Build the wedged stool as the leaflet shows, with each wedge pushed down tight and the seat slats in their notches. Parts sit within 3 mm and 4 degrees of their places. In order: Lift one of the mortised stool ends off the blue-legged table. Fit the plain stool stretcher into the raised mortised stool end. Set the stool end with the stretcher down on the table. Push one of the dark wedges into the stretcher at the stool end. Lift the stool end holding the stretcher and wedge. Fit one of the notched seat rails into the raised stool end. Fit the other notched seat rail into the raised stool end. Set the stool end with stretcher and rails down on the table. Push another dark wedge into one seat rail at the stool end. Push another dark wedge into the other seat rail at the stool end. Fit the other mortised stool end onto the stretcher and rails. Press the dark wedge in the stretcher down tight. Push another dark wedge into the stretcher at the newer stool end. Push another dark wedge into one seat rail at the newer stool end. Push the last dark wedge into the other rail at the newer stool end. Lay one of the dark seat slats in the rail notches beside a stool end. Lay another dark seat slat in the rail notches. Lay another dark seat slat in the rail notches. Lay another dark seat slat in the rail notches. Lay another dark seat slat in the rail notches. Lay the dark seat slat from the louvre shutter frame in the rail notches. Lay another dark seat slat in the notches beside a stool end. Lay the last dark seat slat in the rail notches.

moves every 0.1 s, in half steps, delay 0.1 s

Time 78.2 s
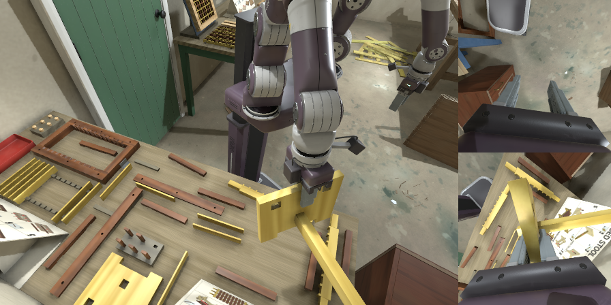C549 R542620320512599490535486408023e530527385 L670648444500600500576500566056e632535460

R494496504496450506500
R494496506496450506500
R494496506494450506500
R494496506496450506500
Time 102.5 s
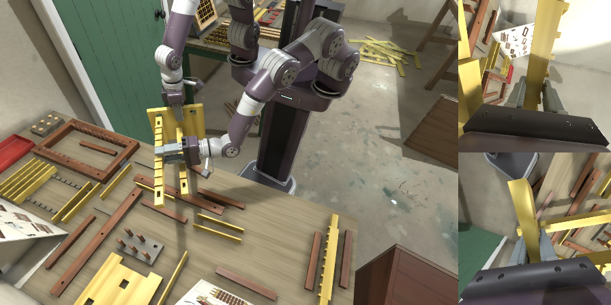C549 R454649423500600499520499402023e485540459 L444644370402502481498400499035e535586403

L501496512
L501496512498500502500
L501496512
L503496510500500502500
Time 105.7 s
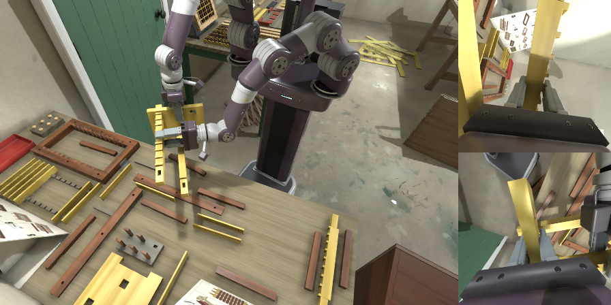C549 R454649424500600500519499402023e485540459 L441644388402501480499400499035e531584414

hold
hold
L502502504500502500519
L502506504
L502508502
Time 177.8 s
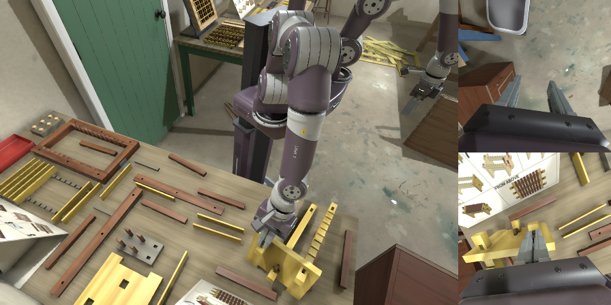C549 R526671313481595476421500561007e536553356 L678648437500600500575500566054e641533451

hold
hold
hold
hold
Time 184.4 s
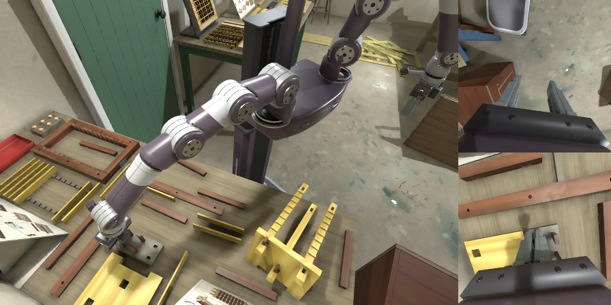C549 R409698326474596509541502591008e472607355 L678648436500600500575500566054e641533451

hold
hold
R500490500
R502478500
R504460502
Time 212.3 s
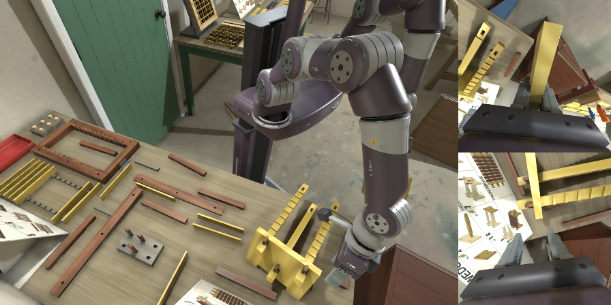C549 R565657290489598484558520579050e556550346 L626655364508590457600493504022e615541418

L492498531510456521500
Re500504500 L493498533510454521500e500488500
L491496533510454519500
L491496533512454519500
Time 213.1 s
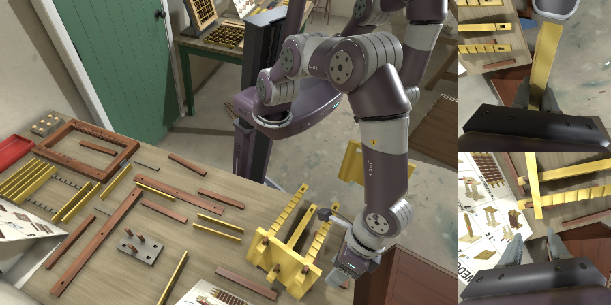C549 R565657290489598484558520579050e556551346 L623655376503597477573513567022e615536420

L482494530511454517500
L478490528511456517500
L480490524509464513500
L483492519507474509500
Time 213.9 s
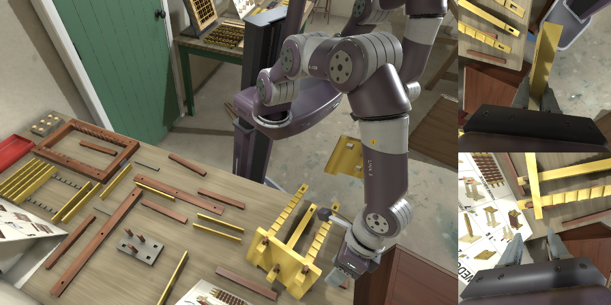C549 R565657290489598484558520579050e556551346 L617653383495599488535513593022e614534422

hold
L500498504500500500500
hold
R498496504 L500496506
hold
L500496504
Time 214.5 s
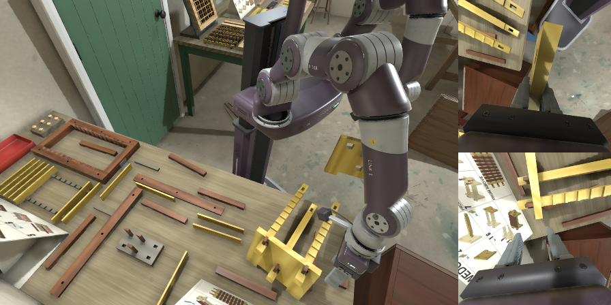C549 R565657290489598484558520579050e555551346 L617653384495599488535513593022e614534422

hold
hold
B496500499
B484500498
B467500496
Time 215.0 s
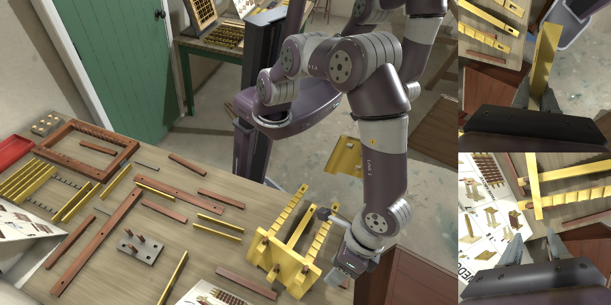C549 R564657291489598484558520579050e555550346 L617653384495599489535512593022e614534423

B454500494
B448500493
R496494506498500500500 B451500493
B461500495
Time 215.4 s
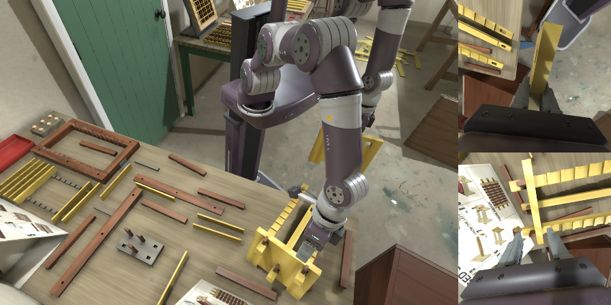C549 R548656307489598483559520578050e542550360 L602652399495599488537513592022e602534435

L511500491 B477500497
hold
R509504493
hold
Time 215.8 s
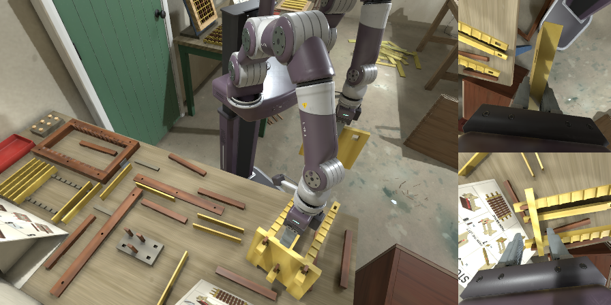C549 R542657312488598483560520577050e535551367 L597652404495599488537513592022e595534442

hold
hold
hold
hold
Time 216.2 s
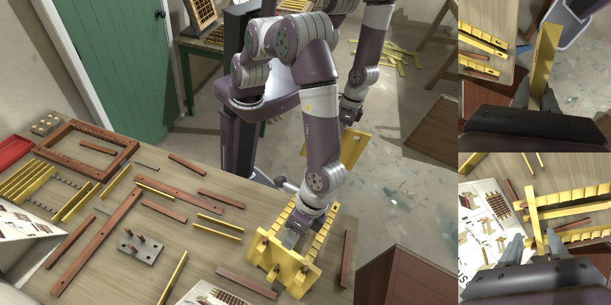C549 R542657312488598483560520577050e534550367 L597652404495599488537513592022e595534442

hold
R502508500
R500518500
R496536498
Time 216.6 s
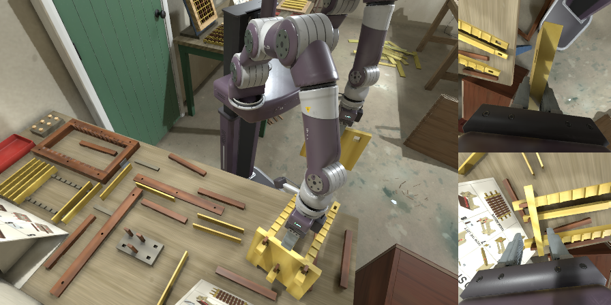C549 R543658311488598484560520578050e535551367 L597653403495599489537513592022e595534442

R496550496
R496556494500500502500
R498550494
R498540498
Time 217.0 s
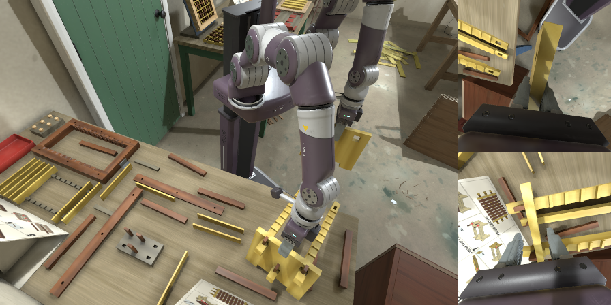C549 R542669310487598484560520578050e536558363 L597653404495599488537513592022e595534442

R496528500
R494526498498500500500
R496528496
R496530496
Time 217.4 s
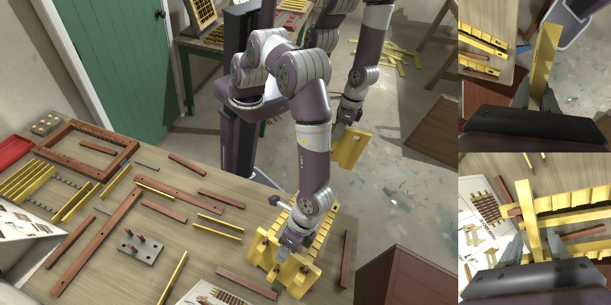C549 R541676309487598484560521577050e536564359 L597653404495599488537513592022e595534442

R494528496
R496524498
R498516500
R498506502
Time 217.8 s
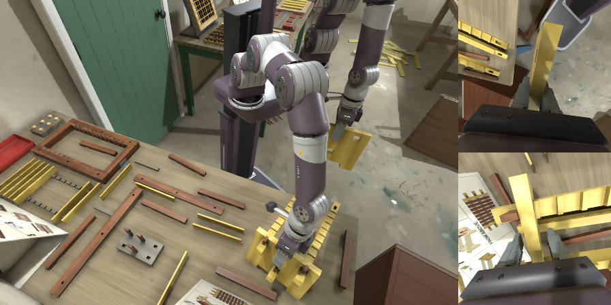C549 R540682308487598484560521577050e536569357 L597653403495599489537513592022e595534442

hold
hold
hold
R500498502500500500460
R500498502500500500460
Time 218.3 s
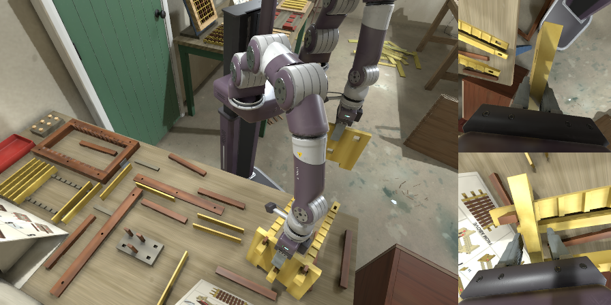C549 R540683308487598484560521577050e536570357 L597653404495599489537513592022e595534442

R500498502500500500460
R500498504498500500478
hold
hold
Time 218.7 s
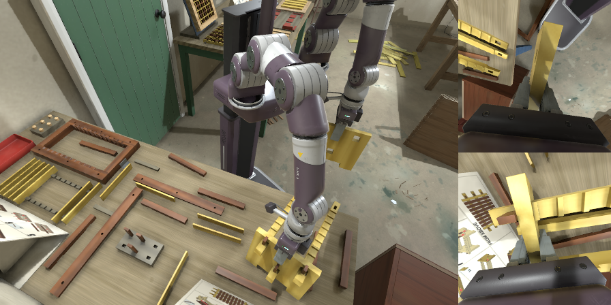C549 R540683308487598483560521577023e536570357 L597653404495599489537513592022e595534442

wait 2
R500488502 L490502501
R500476502 L478508496
R500454502 L459520489
R500440504 L442530483500500500500
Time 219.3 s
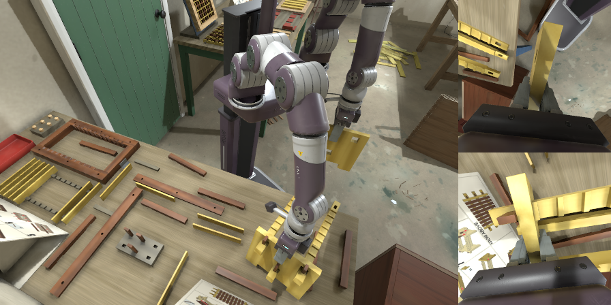C549 R540681308487598483560521577023e536569357 L595654403495599489537512592022e594535441

R499436508506496498500 L426540476
R493448515512490495500 L416546475500500500500
R487472519517480493500 L416552473
R482494524521472490500 L422554472498500500500
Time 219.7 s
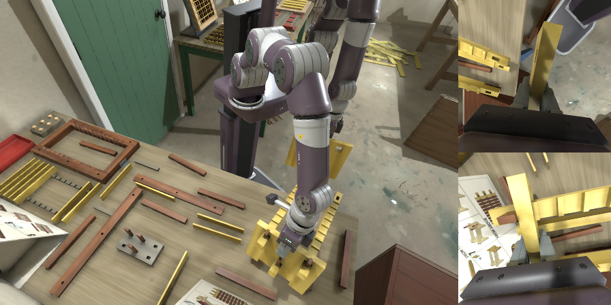C549 R539671309489598486557518580023e534560360 L581663398496599489537511592022e585542432

R482502524519472488500 L440546477
R486502521515476487500 L459534485
R491498517509484491500 L478518496
R495496512506494496500 L492504501
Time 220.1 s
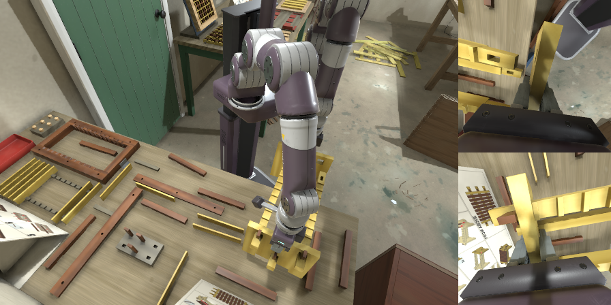C549 R536671313498600497540503591023e529560359 L568673393496599489537511592022e576551425

R499494508504500498500
R500494504504500498500
hold
hold
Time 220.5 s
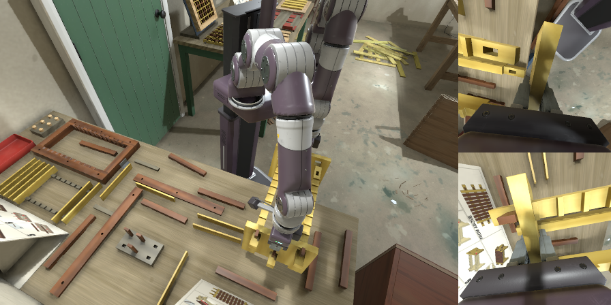C549 R535671314500600499538501593023e528560358 L567674393496599489537512592022e575552424

hold
hold
R500494506504500498500
L498500500498500500500
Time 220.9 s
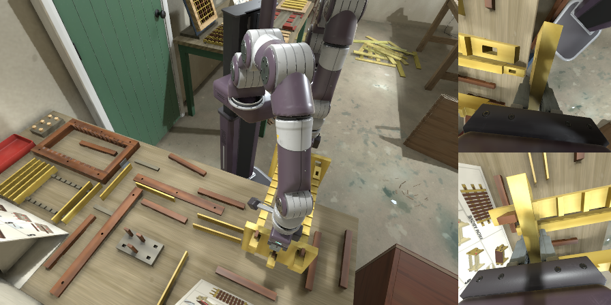C549 R535672314500600500537500593023e528560358 L567674392496599489537512592022e575552424

R500494504 L496502496
L496502496498500500500
L496500496
L498500496496500500500
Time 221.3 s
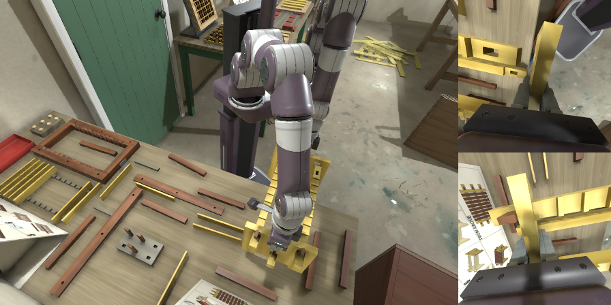C549 R535672314500600500537500593023e527561358 L566675391496599488537513592022e574553424

L498498494
L495498492
L495496490
L495496492
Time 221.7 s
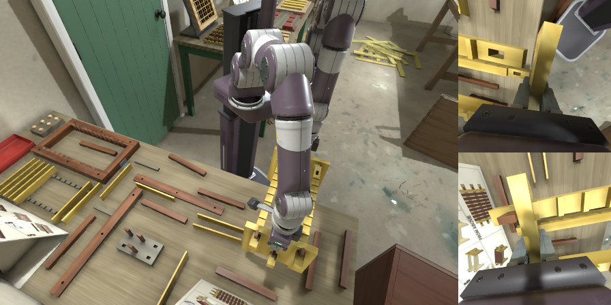C549 R535672314500600500537500593023e527561358 L565675389496599487537514592022e574554423

L495496492
L496492494
L498488498
R500494504502500498500 L498498502
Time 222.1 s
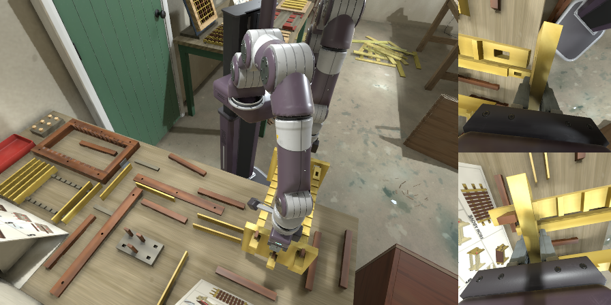C549 R535672313500600499538501593023e527560358 L565675388496599488537513592022e573554422

hold
hold
L500496502500500500500
hold
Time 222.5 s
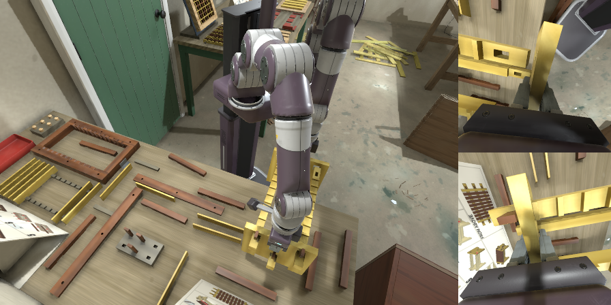C549 R535672313500600499537501593023e527560358 L564675388496599487537514592022e573554422

hold
hold
L500496506496500500500
L501496508
L503496508496502500500
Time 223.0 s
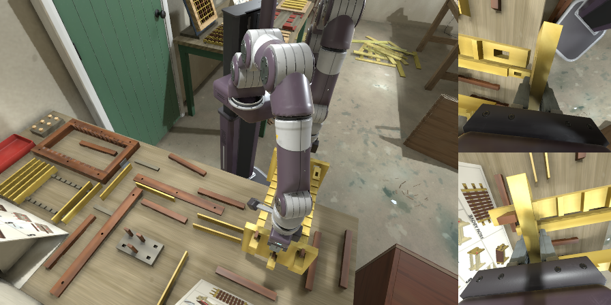C549 R535672313501600499537501593023e527560358 L565675388496599487537514592022e573554423

L502496504496502500500
R500494504502500500500 L500496498
L497496492
L495496490
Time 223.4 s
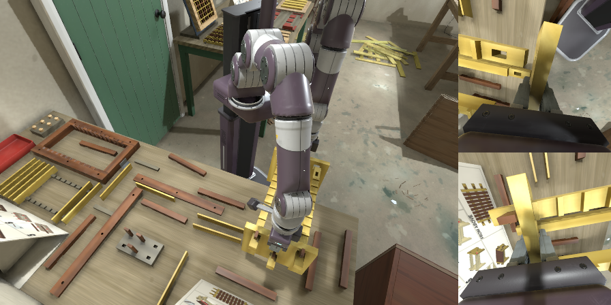C549 R535672313500600499538501593023e527560358 L565675388496599485538516591022e573554423

L495492490
R500494504502500498500 L500496504500500500500
hold
hold
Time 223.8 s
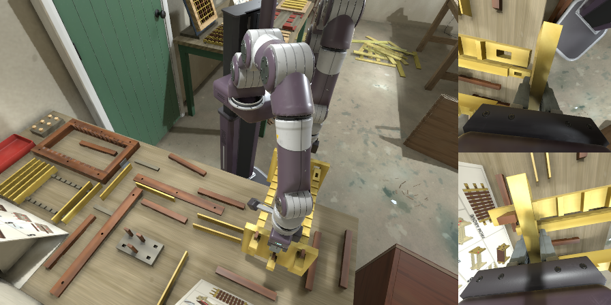C549 R535671313500600498538502593023e527560358 L565675387496599487537514592022e573554422

R500492504502500500500 L500496504498500500500
hold
hold
R500494504
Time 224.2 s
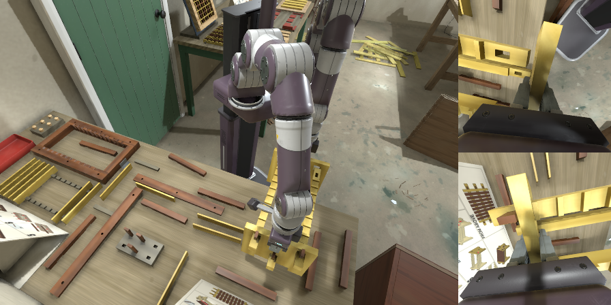C549 R535671313500600498538502593023e527560358 L565675388496599486538515592022e573554423

L502498506
L503498510
L505498510498500500500
L504498506496500500500
L502498500
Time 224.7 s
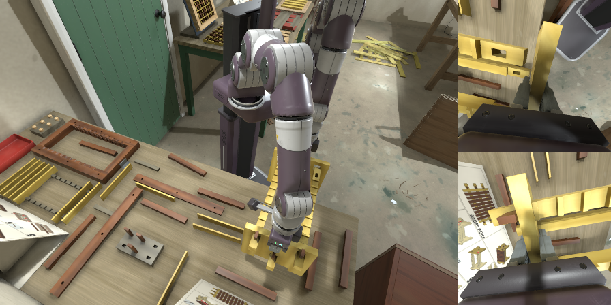C549 R535672313500600498538502593023e527560358 L565675388496599485538516591022e574554423

L498498496498500502500
L495496492
L497496490
L498492494
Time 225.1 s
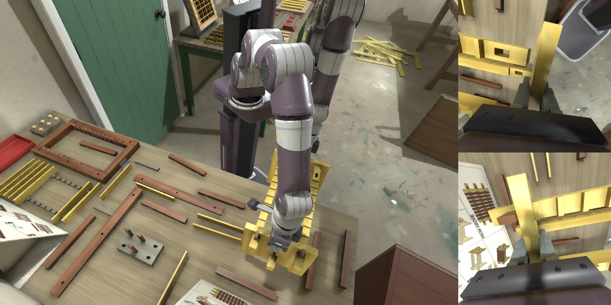C549 R535671313500600498538502593023e527560358 L565676387495599484537517591022e574554422

L500490502
hold
L502494506
hold
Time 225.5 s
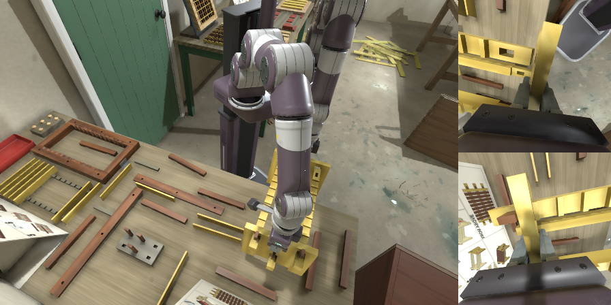C549 R535671313500600498538502593023e527560358 L565675386495599484537517591022e574554423

hold
L500496502
L498494502502500498500
L498494500504500498500
L498494500504498498500
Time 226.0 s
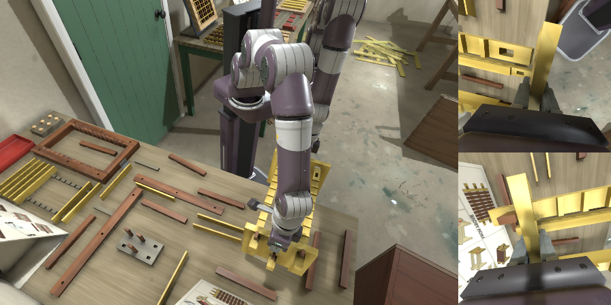C549 R535671313500600498538502593023e527560358 L565674386495599485538516591022e574554423

L500492500504498498500
L500492500504498498500
L498494498504500498500
L496496496504500498500
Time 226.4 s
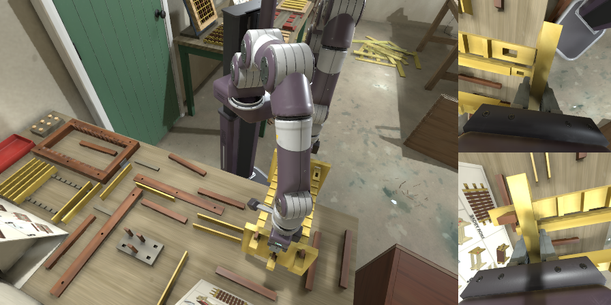C549 R535671313500600498538501593023e527560358 L565674386497599489537512592022e573554422

L496496496504500498500
R500494504500500500500 L498496496504502498500
L500498498
L500498498502502498500
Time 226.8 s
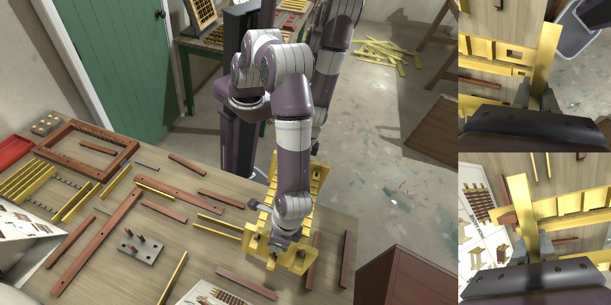C549 R535671313500600498538501593023e527560358 L564674384499600492537508593022e572555421

L498498498
L498496500502500500500
L500496502500500500500
hold
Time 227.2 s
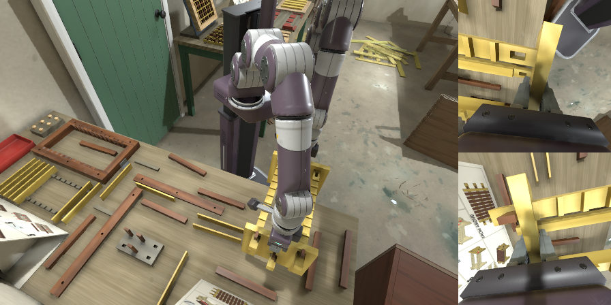C549 R535671313500600498538502593023e527560358 L563674383500600494538506592022e572556421

L500496504
hold
L498496500
L498496496
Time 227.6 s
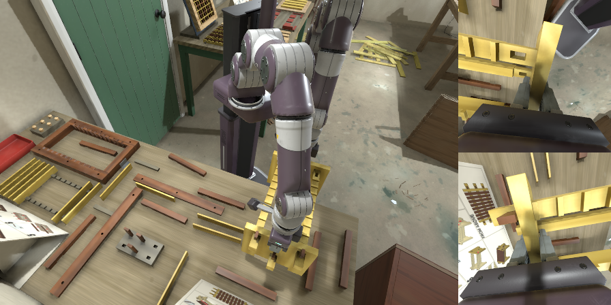C549 R535671313500600498538502593023e527560358 L564674383500600494538506592022e572556421

L495496488
L493494483500500500500
L490494479
L490496477
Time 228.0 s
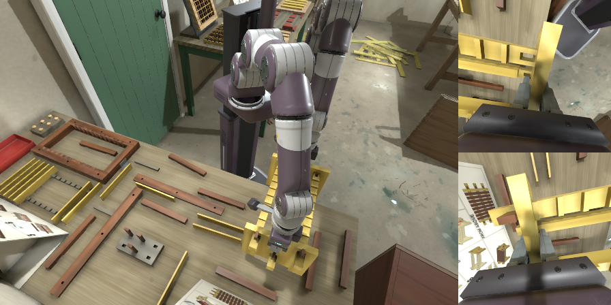C549 R535671313500600498538502593023e527560358 L562674380500600495538505592022e572557420

L488496473500500500500
L488496475
L490494481
L493494487
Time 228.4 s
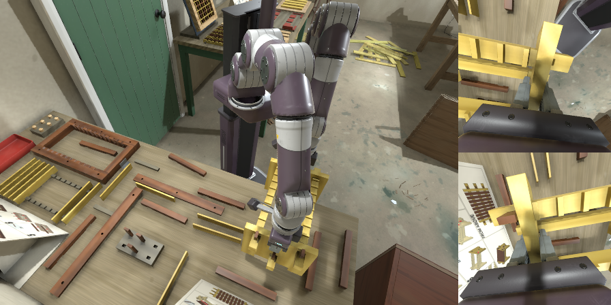C549 R535671313500600498538502593023e527560358 L560674374500600495538504592022e571560418

L496494494
L498496500
hold
L500496502
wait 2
R500496506 L500496504500500500500
R502498506 L500498504
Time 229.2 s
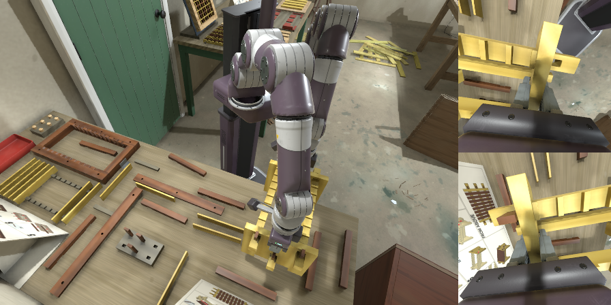C549 R535671313500600498538502593023e527560358 L559674373500600495538504592022e570561417

R503504508504500500500 L500502506502500500500
R503508510 L502504506
R505512512506502498500 L505506508502502500500
R505514512 L505506508502502498500
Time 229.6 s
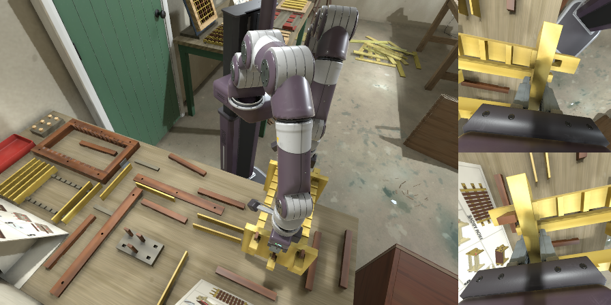C549 R535673313500600499537501593023e528562358 L559675373500600497538503593022e570562417

R503512510504500500500 L503506508502500500500
R501510508504500500500 L500506506502500500500
R500510506 L500510504
R502512506 L500514502
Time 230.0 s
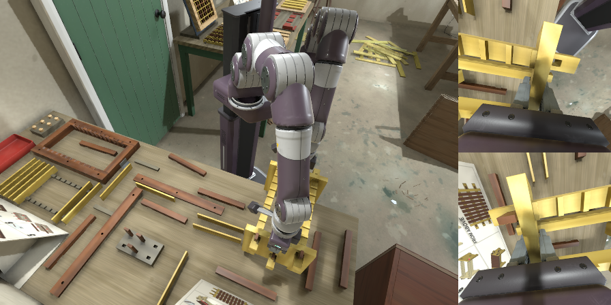C549 R536677314500600502538499593023e528565356 L560677374500600499538501593022e570564416

R502514506 L500518502
R502514506 L500518502
R501510508 L500514502
R501506508 L500506502
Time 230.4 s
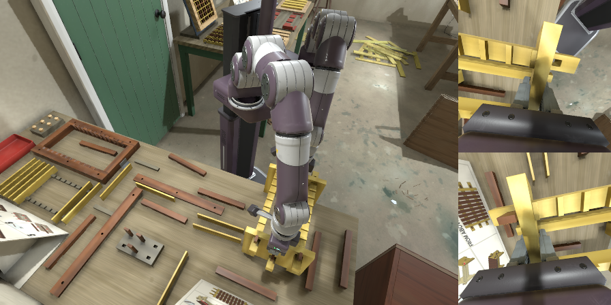C549 R536681314500600501537499593023e528568355 L560681374500600499538501593022e570567415

L500500502
R500500506500500500522 L500500502500500500522
hold
hold
